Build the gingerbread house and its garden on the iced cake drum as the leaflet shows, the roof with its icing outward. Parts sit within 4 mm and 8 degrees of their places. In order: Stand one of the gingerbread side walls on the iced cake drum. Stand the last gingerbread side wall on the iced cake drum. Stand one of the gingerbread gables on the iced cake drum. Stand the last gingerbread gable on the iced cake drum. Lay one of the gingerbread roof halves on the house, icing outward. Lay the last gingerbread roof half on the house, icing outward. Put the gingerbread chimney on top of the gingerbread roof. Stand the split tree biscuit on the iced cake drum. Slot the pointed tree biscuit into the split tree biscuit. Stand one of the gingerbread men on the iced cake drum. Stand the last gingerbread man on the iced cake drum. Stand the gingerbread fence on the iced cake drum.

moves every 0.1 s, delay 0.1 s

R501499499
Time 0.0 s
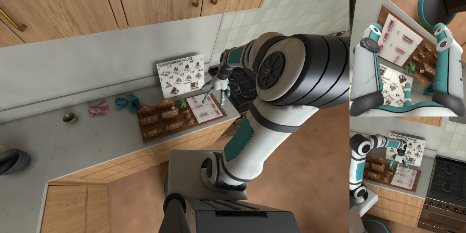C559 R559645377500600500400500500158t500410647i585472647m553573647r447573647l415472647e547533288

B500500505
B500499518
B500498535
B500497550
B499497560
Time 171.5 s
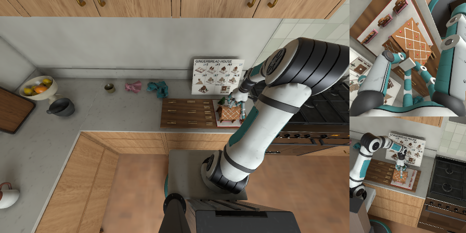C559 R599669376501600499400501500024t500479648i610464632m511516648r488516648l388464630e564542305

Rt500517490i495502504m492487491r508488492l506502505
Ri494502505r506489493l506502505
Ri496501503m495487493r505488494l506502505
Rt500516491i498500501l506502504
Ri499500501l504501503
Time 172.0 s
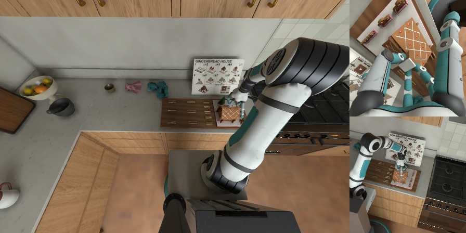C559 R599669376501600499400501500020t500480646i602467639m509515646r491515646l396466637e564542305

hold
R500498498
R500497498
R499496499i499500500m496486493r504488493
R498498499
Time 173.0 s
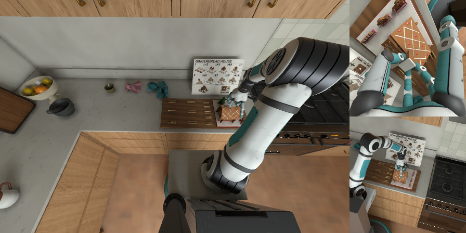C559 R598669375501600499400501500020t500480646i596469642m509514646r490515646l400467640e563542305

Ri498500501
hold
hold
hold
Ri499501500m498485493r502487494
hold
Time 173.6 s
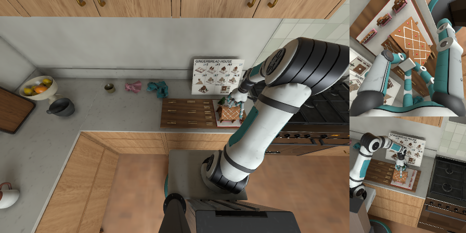C559 R598669375501600499400501500020t500480646i592470644m510514646r490515646l400467640e564542305

hold
Rt500509496m499493497r501493497
Rt500501500i501499500m499500500r500500501
Rt500499500m500501500r500501500
Rm501501500r499501500
Rt500499499
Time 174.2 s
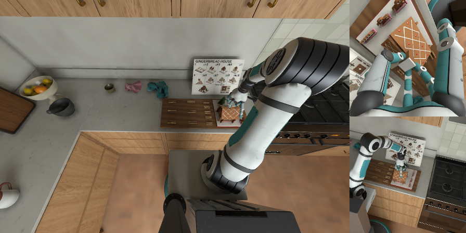C559 R598669375501600499400501500024t500478647i592470644m510516647r490516646l400467640e563542305

Rm501500499r499501499
Rt500495500i501500499m504504500r496504500l499500499
Rt500491500i510497493m507508500r493508500l494498495
Rt500491500i512496492m507508501r493508501l495498496
Rt500496500i513496491m505506500l488496490
Rt500499500i511497492
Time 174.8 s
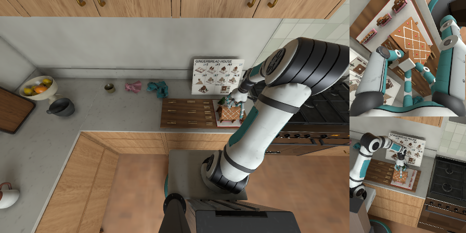C559 R598670375501600499400501500040t500470647i599467639m515522646r484523646l400467640e564542305

Ri509497493m501501500l492498494
Ri506498495
Ri503499497l496499497
Rl496499496
Ri502499498
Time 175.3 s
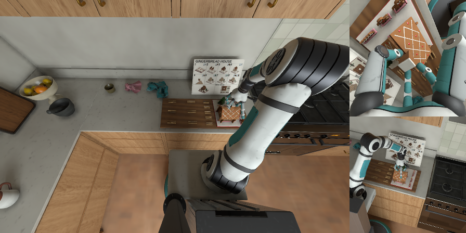C559 R598670375501600499400501500046t500469647i611464631m518525647r482525647l390464632e564542305

Ri502499498l497499497
R500495499t500497500i504499496m502503500r498503500
R500487499t500493500i502500498m504506500r495505500
R501477499t500490500m506508500r494508500
R503469498t500489500i503499497m507509500r493509500
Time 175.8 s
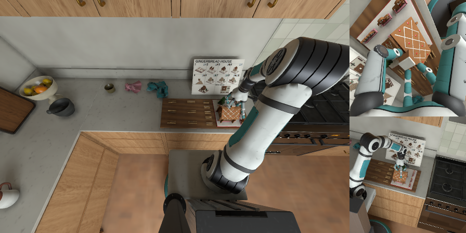C559 R598667375501600499400501500051t500466647i611464631m519527647r481527647l389464631e563542303

R512470498t500489500m507509500r493510500
R525477498t500489500m507510500r493510500
R538488499t500489500m507510500r493510500
R546500499t500490500m507509500r494509500
R549507499
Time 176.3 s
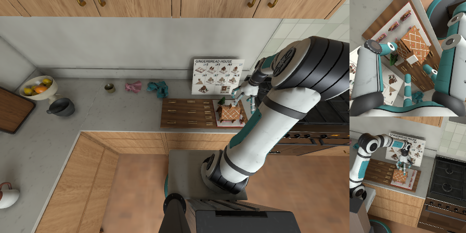C559 R608655375501600499400501500085t500449647i612464630m529541647r470541647l388464630e565540300

R549507499
R541503499
R529497498
R517494498
hold
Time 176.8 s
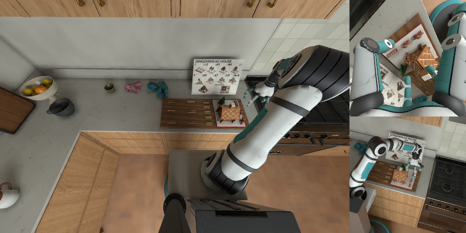C559 R631657375500600499400500500099t500442647i612464630m534547647r466547647l388464630e575547304

hold
hold
hold
hold
hold
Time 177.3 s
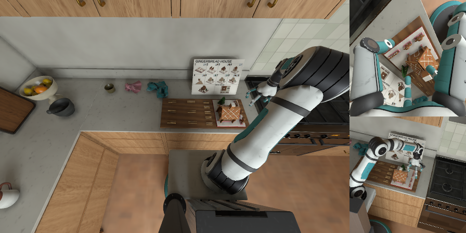C559 R633656375501600499400501500099t500442647i612464630m534547647r466547647l388464630e576547305

hold
hold
hold
hold
hold
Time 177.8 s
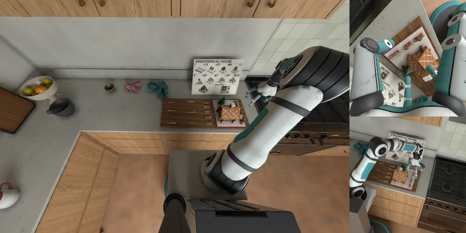C559 R633656375501600499400501500099t500442647i612464630m534547647r466547647l388464630e576547305

done
